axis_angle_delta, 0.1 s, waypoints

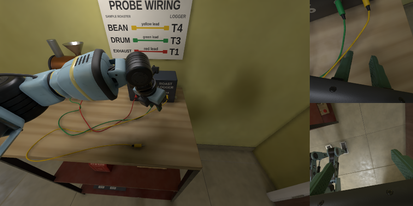R 278 -439 191, 0 0 -100, 0 -100 0, 110. L 557 27 85, 32 -20 -92, -53 -85 0, 33. Base. Head 4 40. Camera 223 6 390, 76 6 -65, 7 -100 0

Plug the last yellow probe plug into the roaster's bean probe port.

right position: 0.0 0.0 0.0; rotation: -0.99 0.06 -0.13 0.1
left position: -3.1 2.1 0.0; rotation: 0.00 0.03 -1.00 13.0
base: 0.0 0.0 0.0
head: -0.7 0.0
